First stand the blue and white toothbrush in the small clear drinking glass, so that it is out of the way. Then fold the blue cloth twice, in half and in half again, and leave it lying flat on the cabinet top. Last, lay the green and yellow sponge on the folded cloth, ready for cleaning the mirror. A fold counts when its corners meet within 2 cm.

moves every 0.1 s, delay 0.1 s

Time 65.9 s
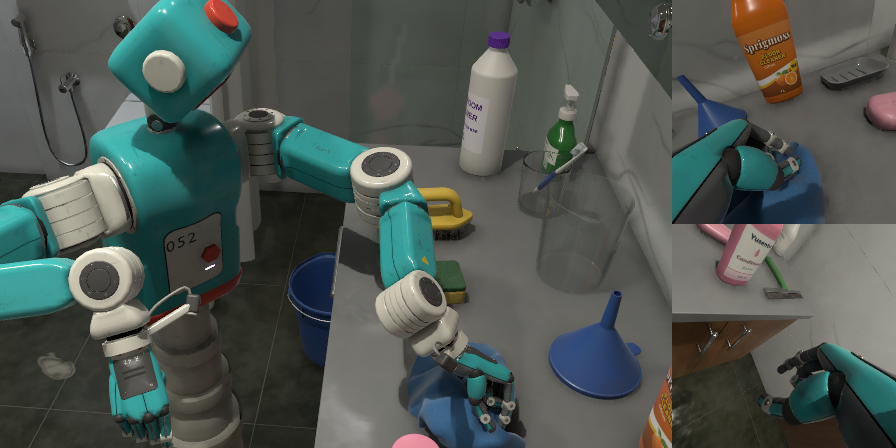C535 R459639354508600503535500406015t510513582i509548583m504529549r493526543l486526539e396609371 L546653367511582444402500482000t511473581i511464582m504470541r493471537l485472533e516618437

L500499503
hold
hold
L500499503
hold
L500499503
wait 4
L499502503t501490496
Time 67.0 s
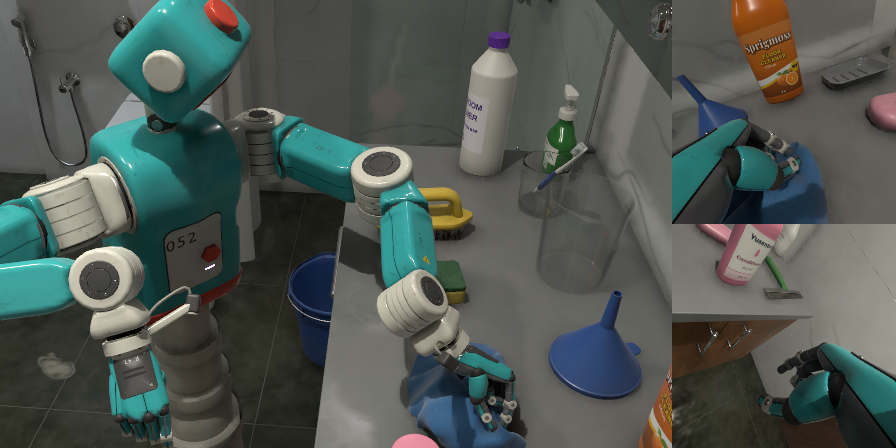C535 R459639354508600503535500406015t510513582i509548583m504529549r493526543l486526539e396609371 L546653368511582444402500482000t511473581i511464582m504470541r493471537l485472533e516618437

L499503503t500496498i501505497m500500501r500500501l500500501
L498492505t499508501i499494500m500500503r500501502l500501502
L497478509t499516502i499486501m500502505r500501503l501502504
L499473512501501500500t499518501i499484501m500501506r500502505l501501503
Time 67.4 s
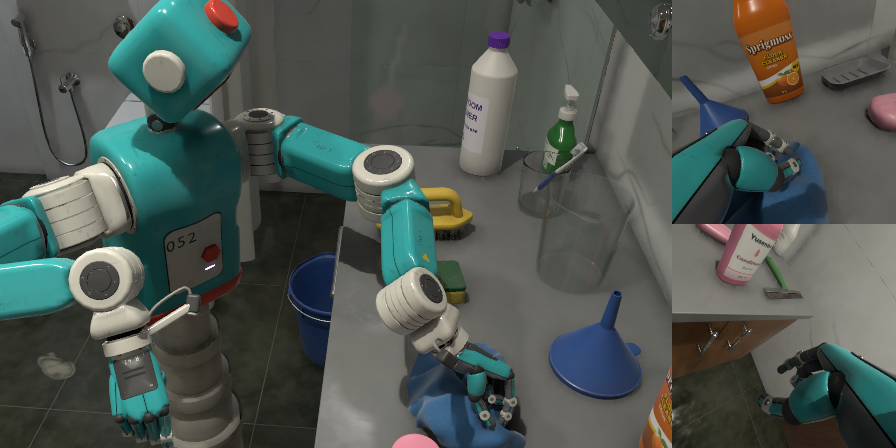C535 R459639354508600503535500406015t510513582i509548583m504529549r493526543l486526539e396609371 L546651369511582444402500481000t510476581i511461582m505470543r493472538l485473535e517618438

L501475514502504499500t500511501i500490501r500501504e505485510
L503483515505508498500t500505500l500500501
L504490515508513497500t500501500l500500501
L504496516510515496500r500500501l500500501
